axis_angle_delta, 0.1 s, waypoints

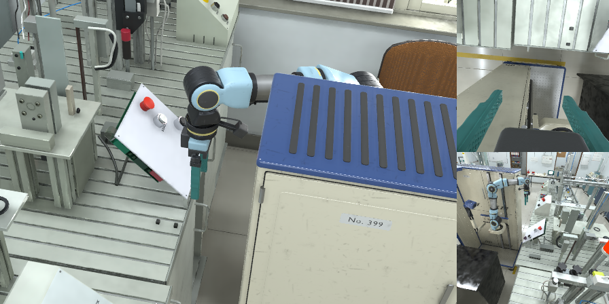R 512 30 1149, 0 0 -100, 0 -100 0, 80. Camera 350 978 2044, 8 -76 -64, -98 -16 7

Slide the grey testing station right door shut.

position: 0.0 0.0 -3.2
